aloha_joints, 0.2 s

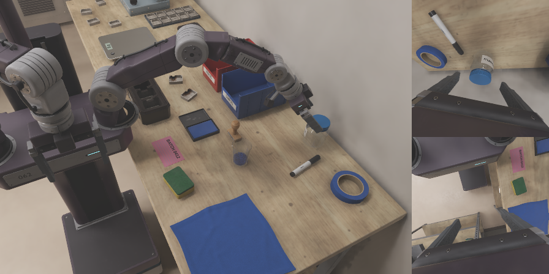R joints -40 17 75 0 88 40, 341 49 295, 0 0 -100, 0 100 0, 110. L joints 67 54 62 0 24 0, 320 794 126, 25 59 -77, -92 40 0, 110. Torso joints 699. Camera 872 110 893, -60 30 -74, 44 90 1
[1.166, 0.939, 1.084, 0.001, 0.423, -0.005, 1.00, -0.698, 0.288, 1.313, 0.000, 1.540, 0.698, 1.00, 0.699]

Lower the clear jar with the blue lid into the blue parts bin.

[1.169, 1.079, 0.892, 0.020, 0.477, -0.019, 1.00, -0.697, 0.288, 1.314, 0.000, 1.540, 0.697, 1.00, 0.699]
